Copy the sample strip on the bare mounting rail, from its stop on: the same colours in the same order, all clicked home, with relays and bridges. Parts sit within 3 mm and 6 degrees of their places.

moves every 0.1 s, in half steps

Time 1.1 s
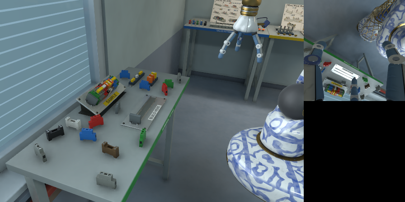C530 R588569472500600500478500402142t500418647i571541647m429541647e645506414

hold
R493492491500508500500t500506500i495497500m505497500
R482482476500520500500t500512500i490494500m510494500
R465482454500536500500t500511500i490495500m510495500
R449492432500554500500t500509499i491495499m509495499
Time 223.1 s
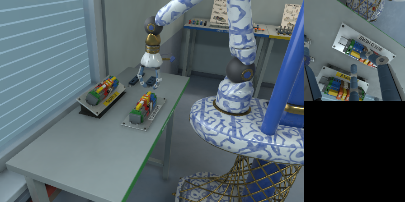C530 R501607479499600501468500405092t500394632i525513648m476512648e569502464

R531406491t500519512i527517499m473517498
R537414492t500513507i529518499m471518499
R533430494t500508504i528516500m469518500
R519460496t500505502i521512499m477513499
R506488499
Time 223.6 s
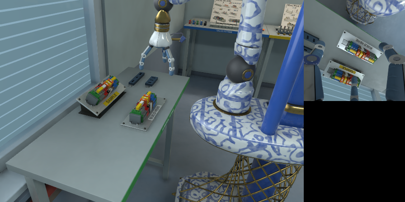C530 R510587478499600501468501405142t500416646i567539647m433538647e587499468

Rt500502500m496503499
Rt500501500
hold
hold
hold
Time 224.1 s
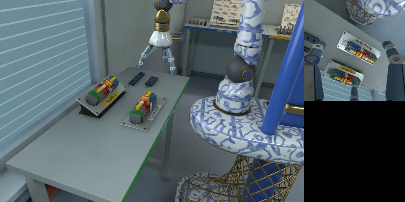C530 R510587478499600501468501405142t500418646i571541647m429541646e586499468

hold
hold
hold
hold
hold
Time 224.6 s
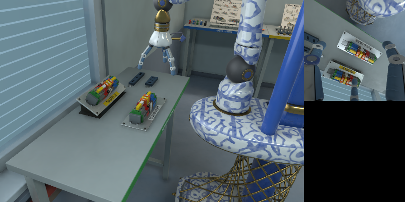C530 R510587478499600501468501405142t500418646i571541647m429541646e586499468

done
